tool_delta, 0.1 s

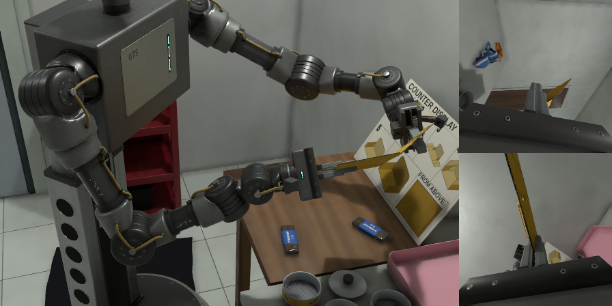R 271 798 1089, 97 -23 1, 18 74 -65, 1. L 439 791 1153, -1 -9 -100, -22 -97 9, 0. Camera 1142, 0 57 82, 100 -1 0

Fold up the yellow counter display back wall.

R500502499499499500499 L475529481499500500500
